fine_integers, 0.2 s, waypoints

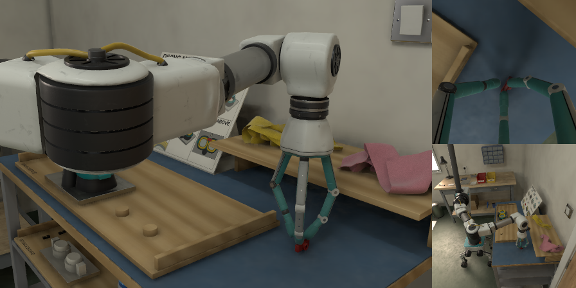R 625 -489 27, 0 0 -100, 11 -99 0, 14, tips 0 -13 200, 11 6 200, -12 7 200. Base. Camera 89 -921 380, 60 75 -28, 78 -63 1
62455,-48917,2696,31361,1651,-33,1386,0,-1331,19963,1144,624,19965,-1187,674,19971,0,0,0

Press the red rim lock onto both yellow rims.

62405,-48908,2487,31359,1529,-20,1432,0,-1352,19969,1129,627,19970,-1264,635,19980,3,10,0
